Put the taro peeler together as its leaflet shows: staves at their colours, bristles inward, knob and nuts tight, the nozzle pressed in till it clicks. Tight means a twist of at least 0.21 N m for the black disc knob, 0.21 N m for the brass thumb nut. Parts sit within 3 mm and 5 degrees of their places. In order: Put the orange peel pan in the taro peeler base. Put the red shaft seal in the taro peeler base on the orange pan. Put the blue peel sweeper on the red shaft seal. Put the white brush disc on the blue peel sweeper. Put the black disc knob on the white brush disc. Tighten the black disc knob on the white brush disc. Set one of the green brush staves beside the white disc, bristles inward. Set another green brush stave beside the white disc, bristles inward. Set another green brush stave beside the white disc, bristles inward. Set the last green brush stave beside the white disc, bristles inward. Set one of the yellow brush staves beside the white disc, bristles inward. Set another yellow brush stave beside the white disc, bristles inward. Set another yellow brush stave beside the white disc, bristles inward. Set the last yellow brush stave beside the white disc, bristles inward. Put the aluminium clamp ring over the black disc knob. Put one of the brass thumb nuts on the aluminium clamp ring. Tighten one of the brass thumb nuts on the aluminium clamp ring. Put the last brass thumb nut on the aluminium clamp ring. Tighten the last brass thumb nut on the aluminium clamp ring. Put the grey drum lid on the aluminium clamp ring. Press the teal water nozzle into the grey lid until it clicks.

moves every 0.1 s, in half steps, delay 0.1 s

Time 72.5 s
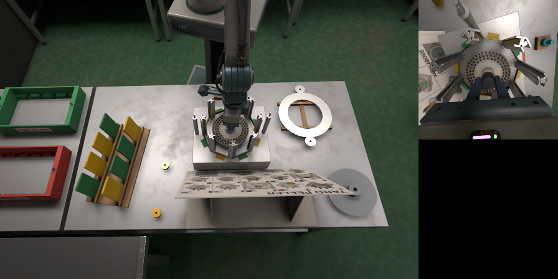C564 R509678348499600501529499596031e509554409

R497502499501626502500
R497502499501624502500
R497502499502624499500
R497500499500602500500e560522508
R497500499500556500500
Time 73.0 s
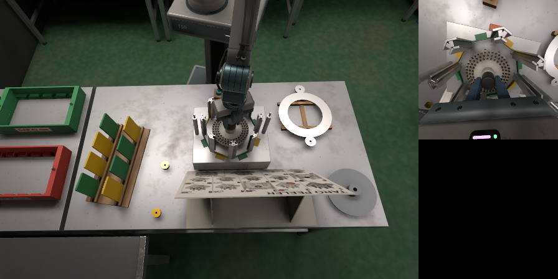C564 R509678351500600502599499516031e521557411

hold
hold
R500502500500450500515
R501504502500400500500
R499504503500374500500
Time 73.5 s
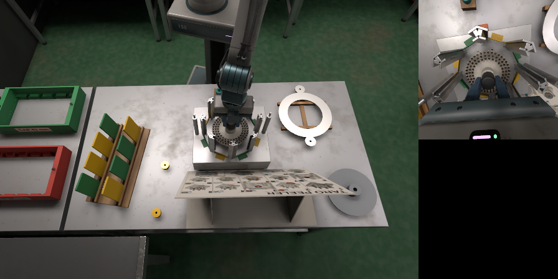C564 R510679351501600502600499503043e525558411

R499502503500374500500
R501500502500374500500
R501500502500376500500
R498500501499376498500
R498502501500376500500
